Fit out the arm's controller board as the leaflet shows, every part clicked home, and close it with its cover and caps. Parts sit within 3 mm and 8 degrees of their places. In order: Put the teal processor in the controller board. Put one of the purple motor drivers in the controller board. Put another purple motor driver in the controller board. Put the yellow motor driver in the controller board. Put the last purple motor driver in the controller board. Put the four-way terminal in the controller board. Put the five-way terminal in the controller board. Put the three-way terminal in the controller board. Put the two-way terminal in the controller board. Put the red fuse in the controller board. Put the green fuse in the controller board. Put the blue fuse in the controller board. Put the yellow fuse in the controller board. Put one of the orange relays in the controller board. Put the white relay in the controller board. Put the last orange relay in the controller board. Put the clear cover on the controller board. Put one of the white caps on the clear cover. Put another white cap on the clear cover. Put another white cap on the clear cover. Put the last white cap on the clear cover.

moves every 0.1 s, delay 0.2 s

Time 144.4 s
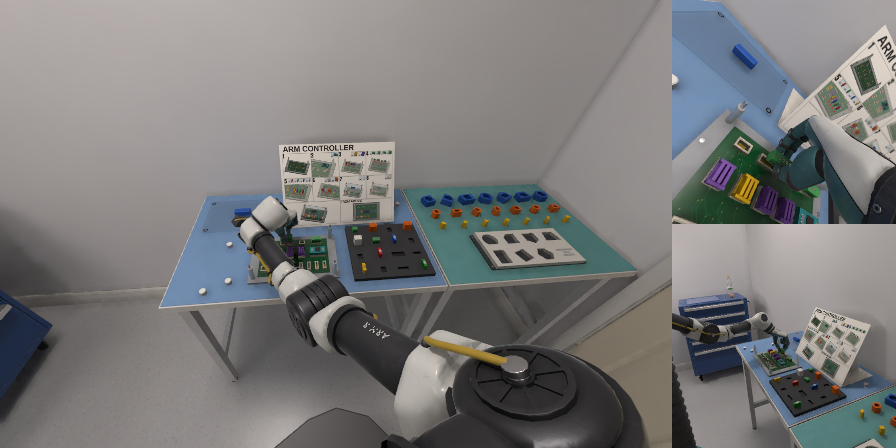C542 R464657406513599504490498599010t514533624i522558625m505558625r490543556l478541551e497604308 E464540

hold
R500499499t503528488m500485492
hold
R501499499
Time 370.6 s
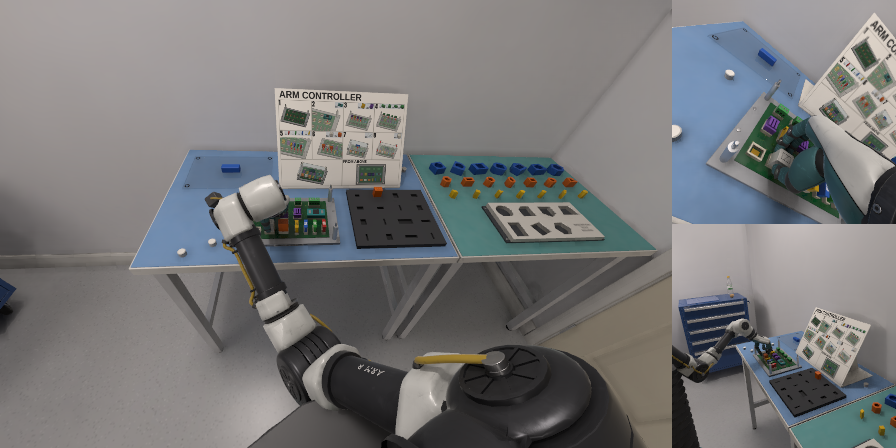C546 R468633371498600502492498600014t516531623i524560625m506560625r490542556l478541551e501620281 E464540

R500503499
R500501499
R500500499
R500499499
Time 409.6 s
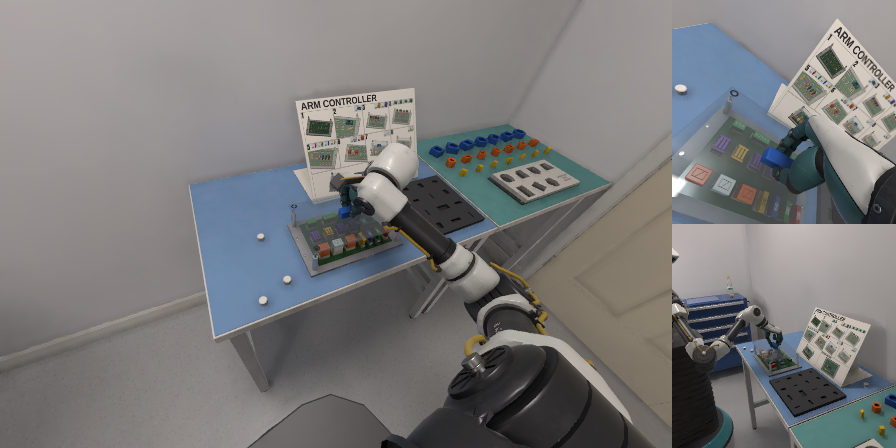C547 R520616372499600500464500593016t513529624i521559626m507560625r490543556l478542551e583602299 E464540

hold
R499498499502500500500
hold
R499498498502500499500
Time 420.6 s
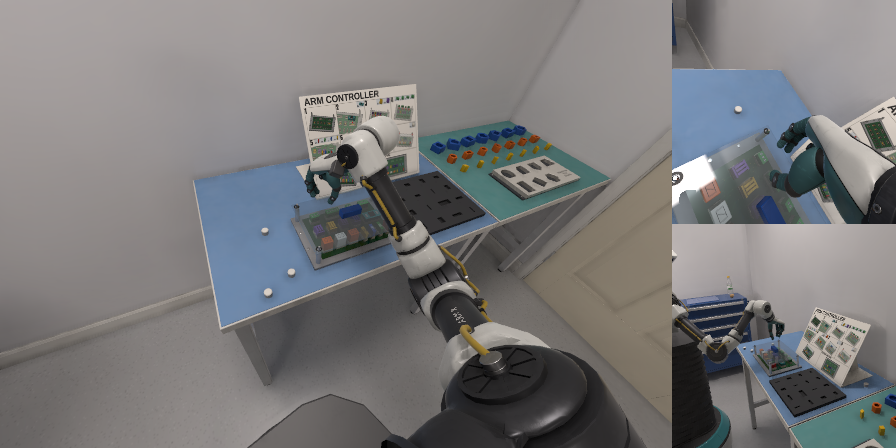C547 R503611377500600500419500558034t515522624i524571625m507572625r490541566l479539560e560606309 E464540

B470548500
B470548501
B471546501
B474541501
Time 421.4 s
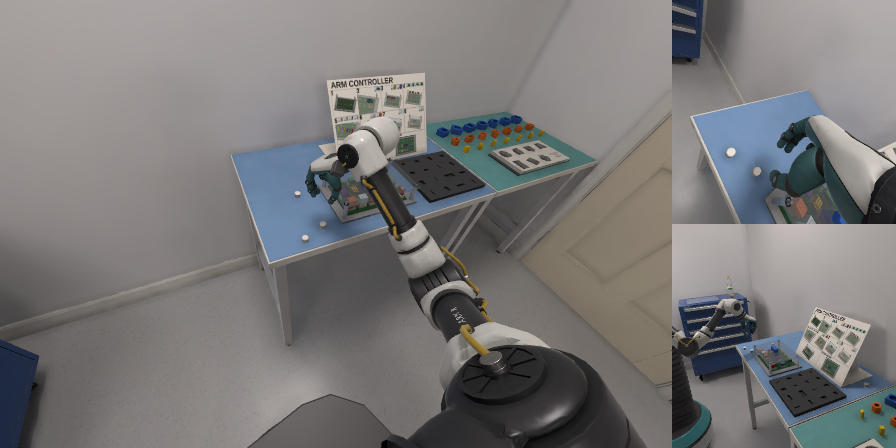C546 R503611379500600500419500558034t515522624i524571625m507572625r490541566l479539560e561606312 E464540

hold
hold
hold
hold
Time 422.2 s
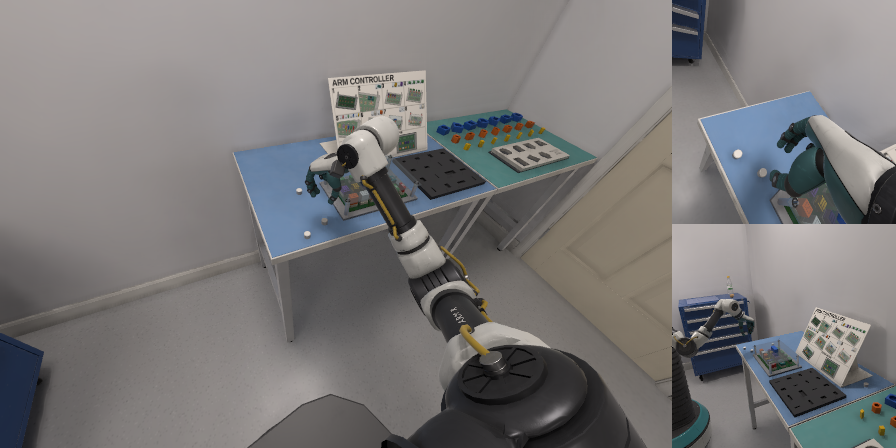C546 R503611378500600500419500558034t515522624i524571625m507572625r490541566l479539560e559606309 E464540

R500505501500499500500t500506499i500497499m499497499r500500499l500500499
R502512504500498500500t500503500i500499500m500499500r500499500l501500500
R503517506500497500500t500507499i499496499m500496499r500500498l500500498
R504519507t500497501i500501501m500501501r500500501l500500501
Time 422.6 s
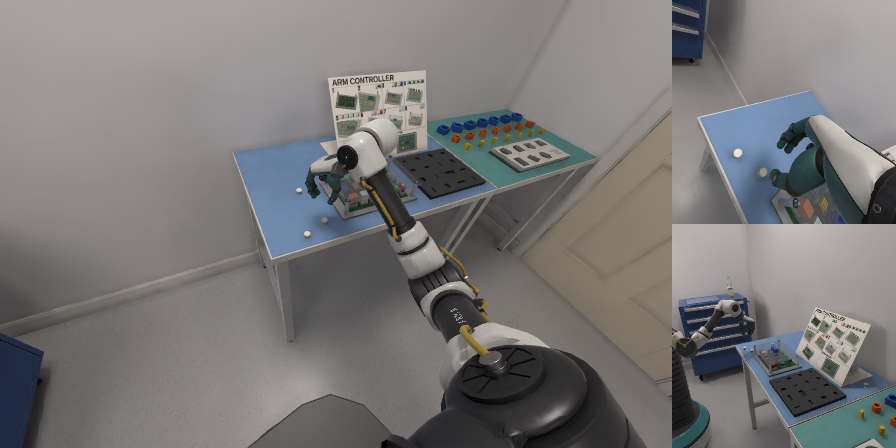C547 R503613379500600500418500557030t515525624i524569625m506570625r490540566l478539559e559607309 E464540

R503519506500498500500
R502519504r500500501
R502520502501499500500i500501500
R502521500
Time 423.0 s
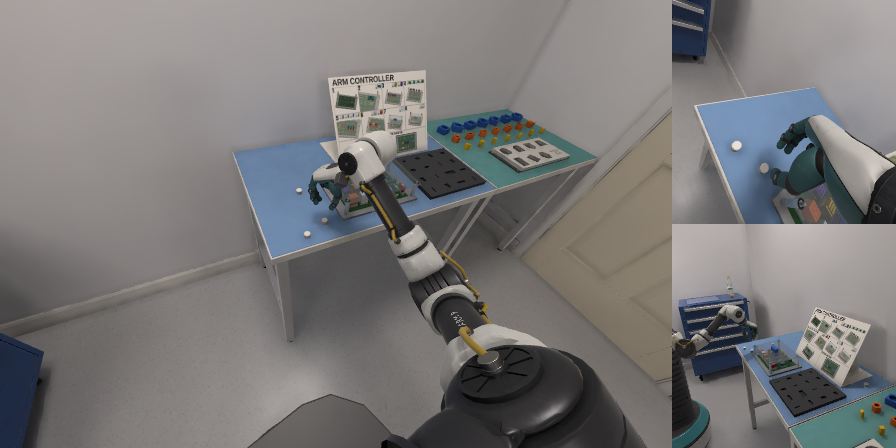C547 R505622382500600499416500555031t515524624i524570626m506570626r490540566l478539560e560608307 E464540

R502520500
R501516499500500500500
R500510499
R500504498
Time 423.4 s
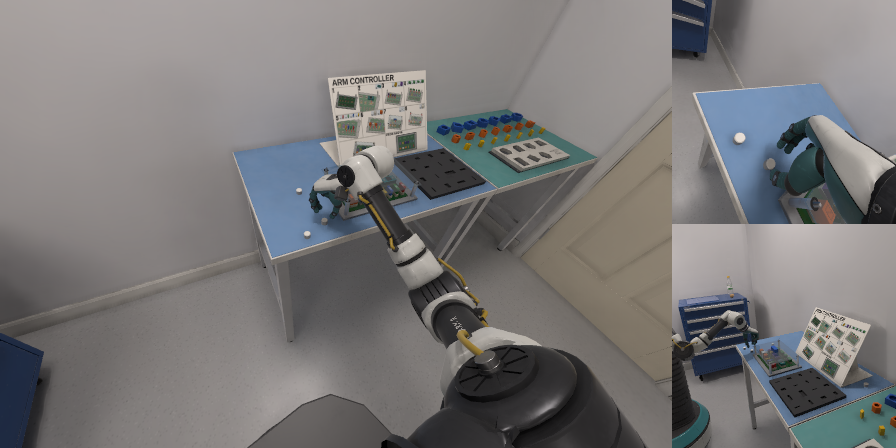C547 R506631383500600500416500554033t515523625i524570626m506571626r490540566l478539560e560610305 E464540

hold
hold
hold
R499500500
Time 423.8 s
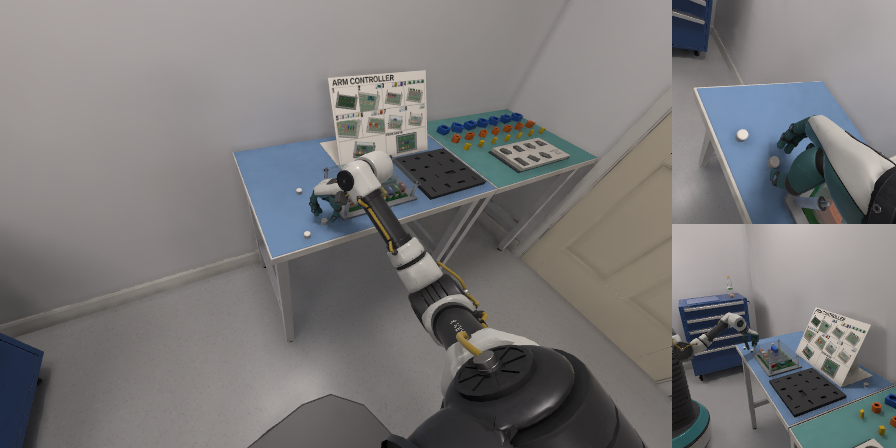C547 R506633382500600500416500554033t515523625i524570626m506571626r490540566l478539560e560611304 E464540

R499502500
R499504499
R499505499
R499506499
R500506499
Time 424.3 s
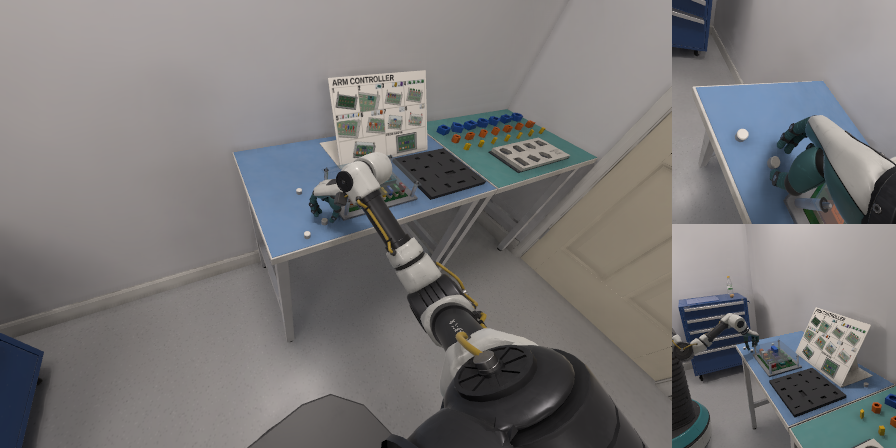C547 R505634383500600500416500554033t515523625i524570626m506571626r490540566l478539560e560612303 E464540

R500505499
R500503499
R500501499
hold
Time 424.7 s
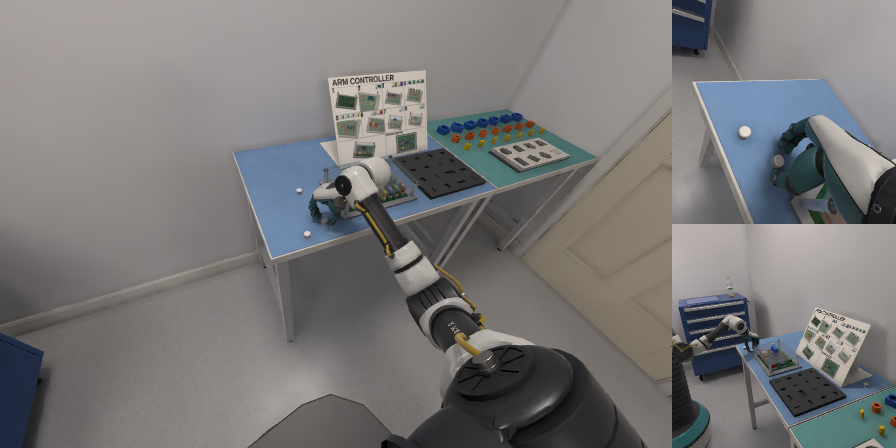C547 R505637383500600500416500554033t515523625i524570626m506570626r490540566l478539560e559613303 E464540

hold
hold
Rt500506500i500494500m500494500
hold
Rt500506500i500494500m500494500
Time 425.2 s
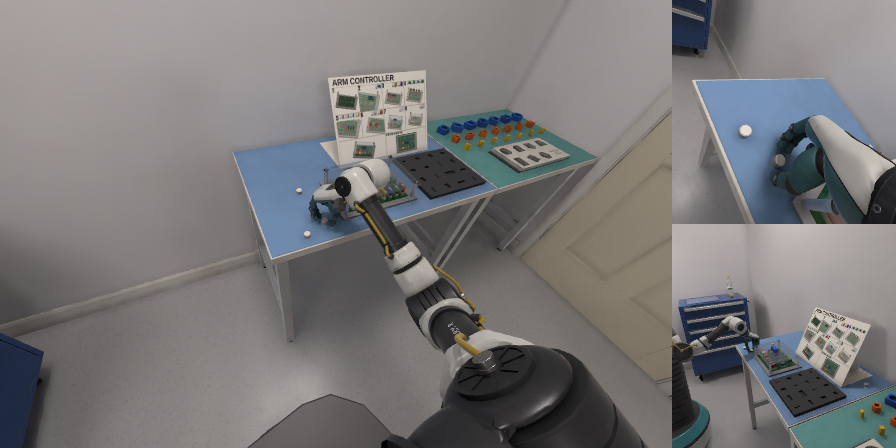C547 R505638383500600500416500554032t515523625i524570626m506570626r490540566l478539560e559613302 E464540

Rt500505500i500494500m500494500
Rt500505500i500494500m500494500
Rt500505500i500494500m500494500
Rt500501500i500494500m500499500
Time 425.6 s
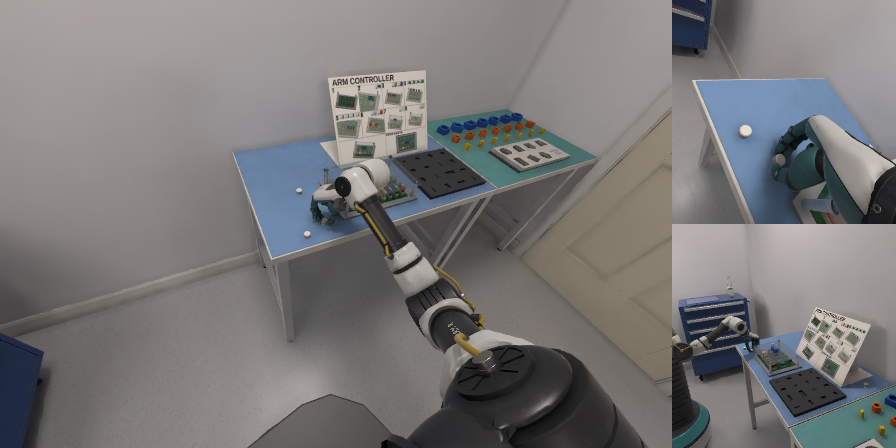C547 R505638383500600500416500554017t515531625i524562626m506562626r490540566l478539560e559613302 E464540

Rt500505498i500497499m500497498l501500499
Rt501515495i499494497m500493496r500500498l501500498
Rt502524491i498491496m499489495r500500497l501500497
Rt502519494i498492497m499491497r500500497
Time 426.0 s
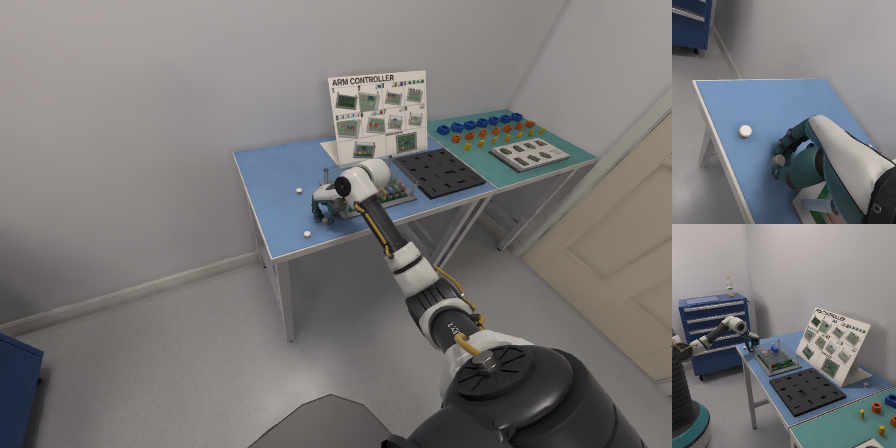C547 R505638383500600500416500554013t515531625i524558626m506560625r490540566l479539560e559613302 E464540

Rm500491496r500500497l501500497
Rt501518494i498491497r500500497
Ri498490496m500490495r500500497l500500498
Rt501519493r500500497l500500498
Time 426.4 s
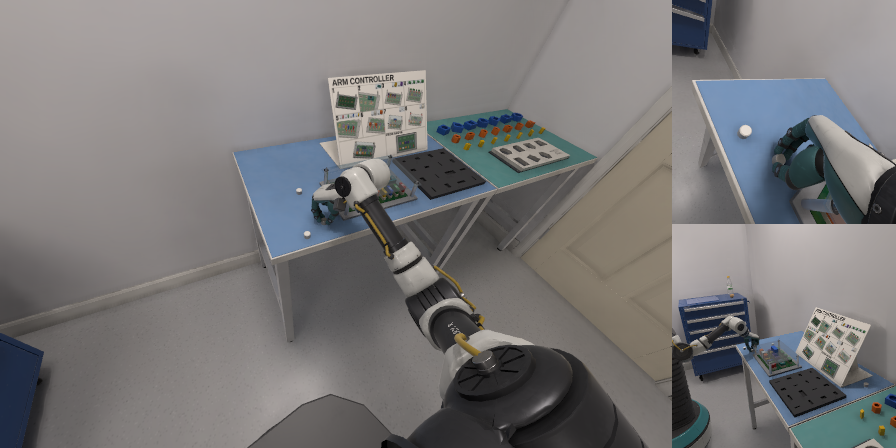C547 R505638383500600500416500554010t516534624i524559625m506559625r490540562l479539556e559613302 E464540

Rt501520493l500500498
R499496499t502521492r500501497l500501498
R499494499i498490496l500501498
R500493499m500489495
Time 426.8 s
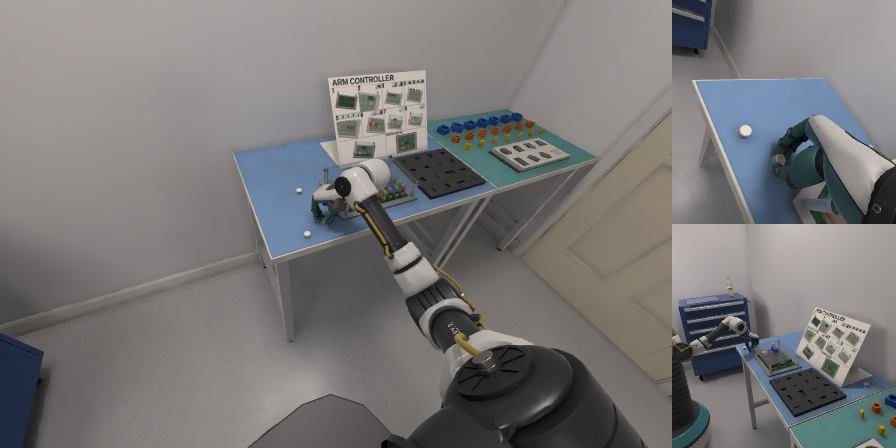C547 R505638383500600500416500554010t515534624i524558625m506559625r490540559l479539554e559613302 E464540

R500493499t502522492i497489496r500501499l500501499
R500492499r500501499
R499491499l500501499
R500486499t502523491i498488495m499488494r500501499l500501499
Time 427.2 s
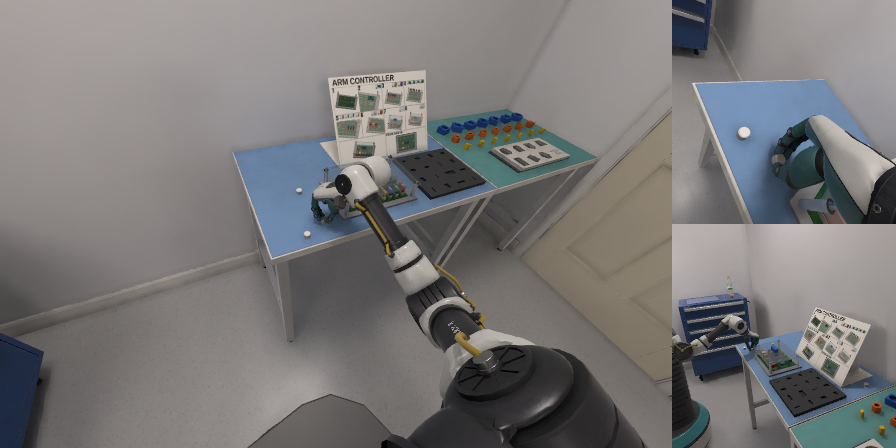C547 R505636383500600500416500554010t515534624i524558625m507559625r490541557l478541552e559612303 E464540

R500481499
R500475499t502524490r499501499
R500473499m499487494
R502473501
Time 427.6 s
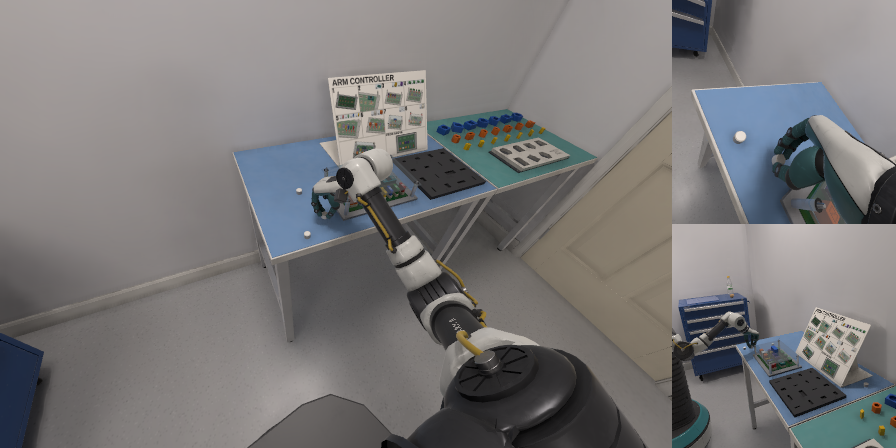C547 R505631383500600500416500554010t515534624i524558625m507559625r490542556l478542551e560611304 E464540

R505475503
R511479506
R516481508
R520485509
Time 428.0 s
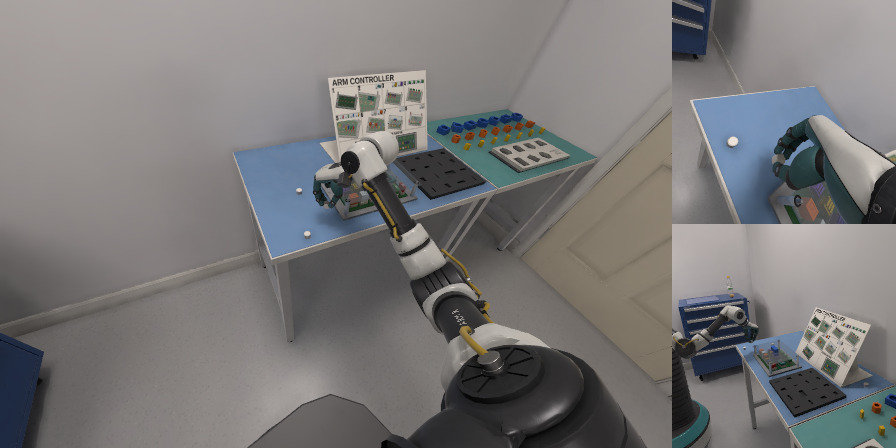C547 R507621384500600500416500554010t516534624i524558625m507559625r489542556l478542551e561607308 E464540

R521487510
R523491510
R522496510
R518501507
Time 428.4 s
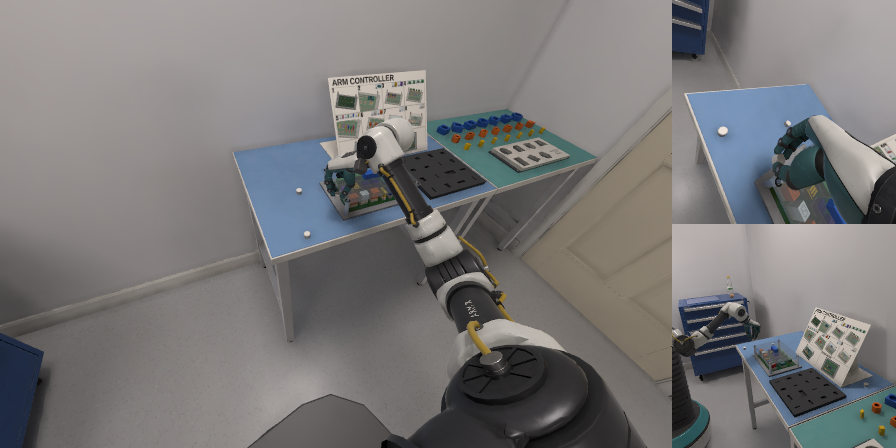C547 R515616388500600500416500554010t516534624i524558625m507559625r489542556l478542551e566601311 E464540

R513505504
R506506501
R502505499
hold
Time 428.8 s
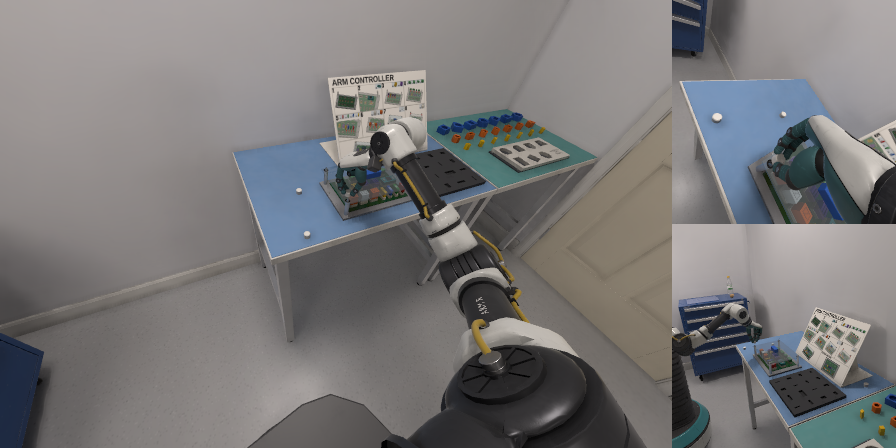C547 R522617391500600500416500554010t516534624i524558625m507559625r489542556l478542551e572597311 E464540

hold
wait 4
R500500499
hold
R500500498
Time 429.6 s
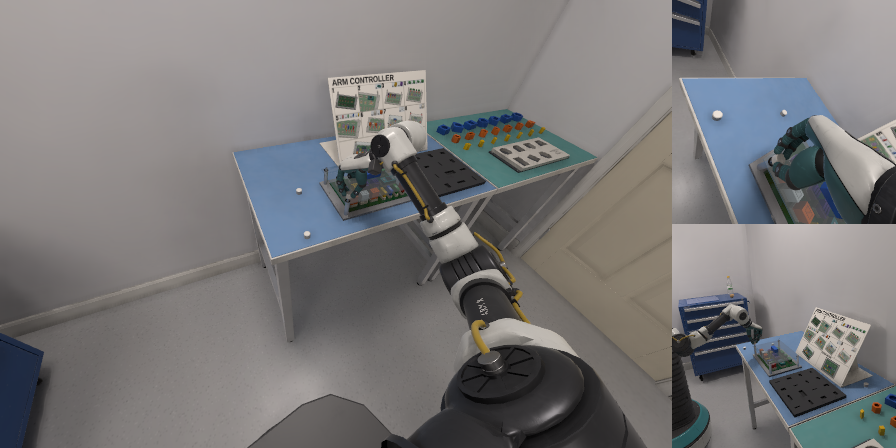C547 R522618391500600500416500554010t516534624i524558625m507559625r489542556l478542551e572597311 E464540

R499500498
Rt503523491r500501500
R500500499
hold
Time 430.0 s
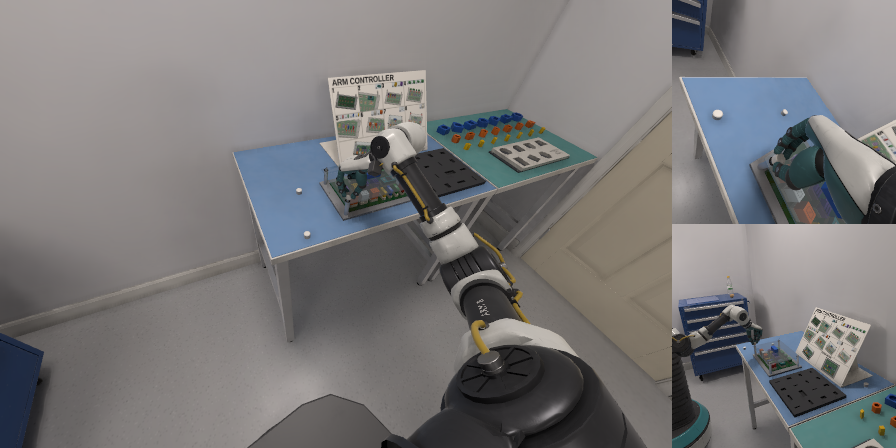C547 R522619391500600500416500554010t516534624i524558625m507559625r489542556l478542551e572597310 E464540

R500500499
hold
R500500499
R500500499
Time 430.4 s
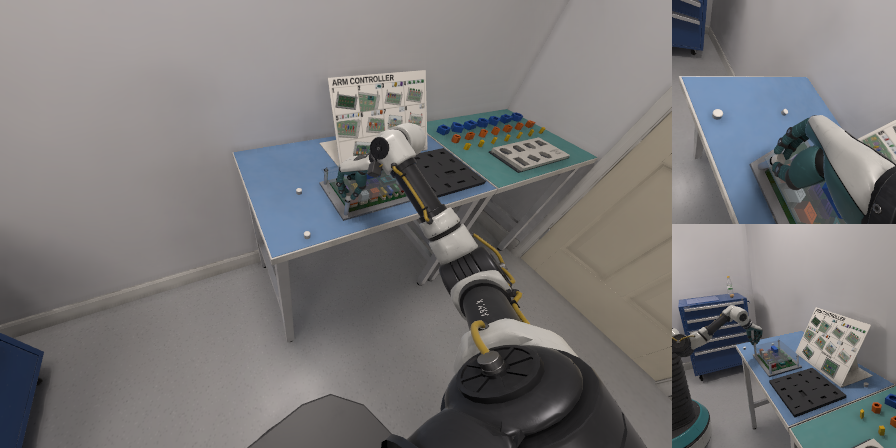C547 R522620391500600500416500554010t516534624i524558625m507559625r490543556l478542551e572598310 E464540

R500501499
hold
hold
R500499498
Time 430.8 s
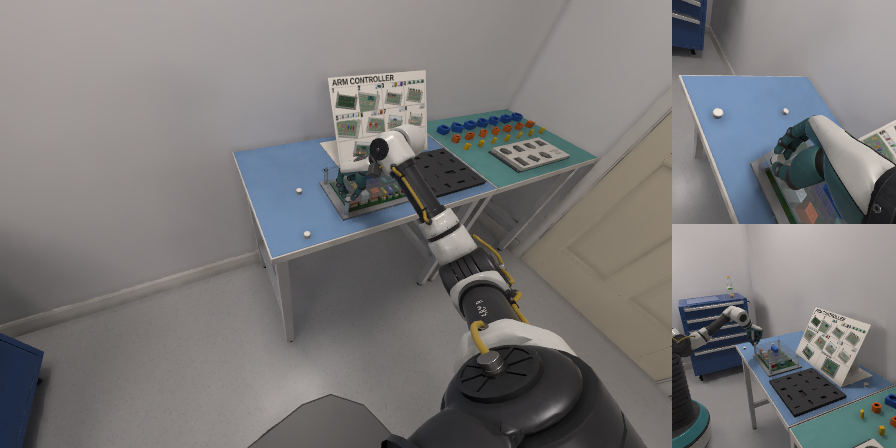C547 R522621391500600500416500554010t516534624i524558625m507559625r490543556l478542551e572598310 E464540

hold
hold
hold
R500499499t503529487i496484494m499484492
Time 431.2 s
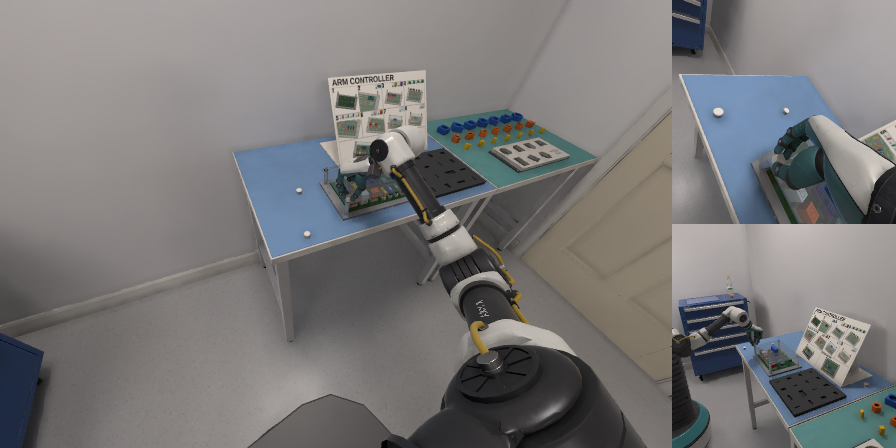C547 R522621391500600500416500554010t516534624i524558625m507559625r490543556l478542551e572598310 E464540

R500502499t503531486i496484493m499484491
R500505499i496483493
R500507498m497483491
hold
R501506499
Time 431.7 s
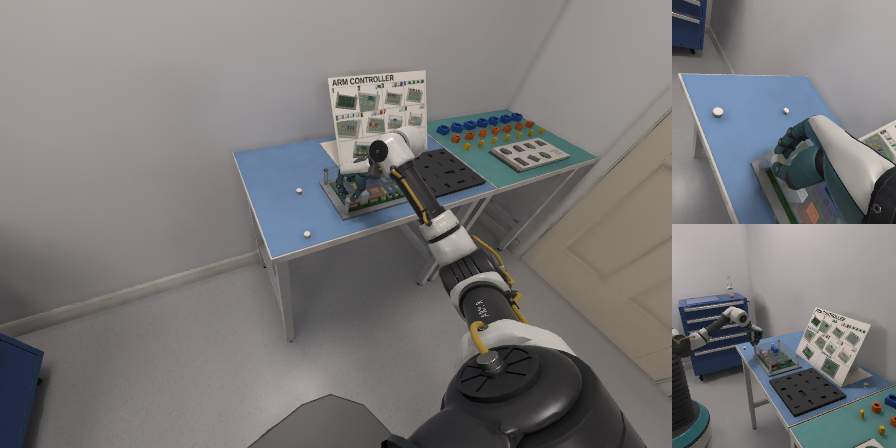C546 R522622392500600500416500554010t516534624i524558625m509559625r490543556l478542551e572598310 E464540

R501507500
Rm502487493
hold
R501507499
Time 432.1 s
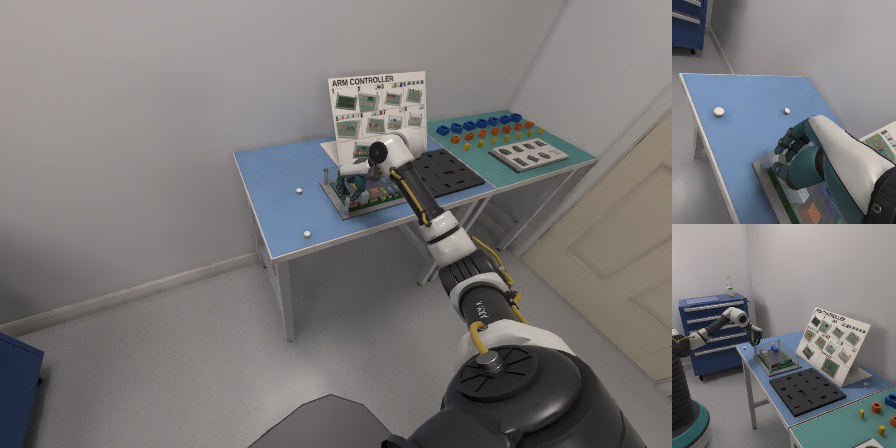C546 R522622392500600501416499554008t516534624i523558625m503556624r490543556l478542551e572599311 E464540

hold
hold
Rt501531486
hold
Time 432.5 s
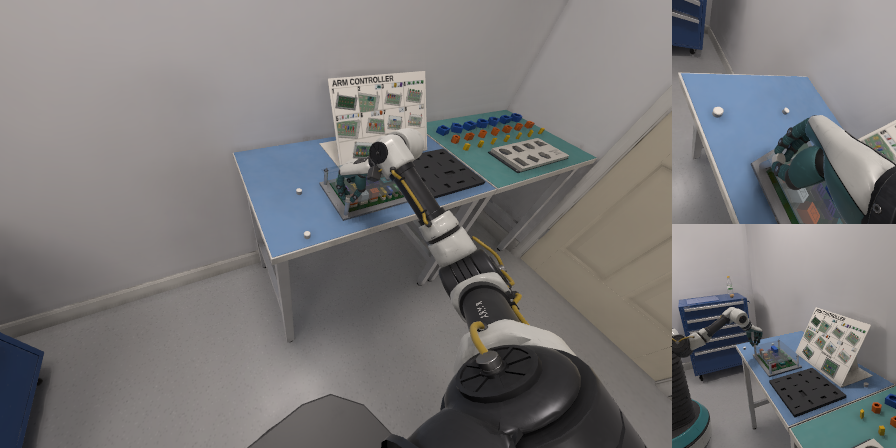C546 R522622392500600501416499554008t517534624i524559625m504557624r490543556l478542551e572599310 E464540

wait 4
R500505499
R500504499t500531486m501488494
R500502499
R500501499
R500500499
R500499498
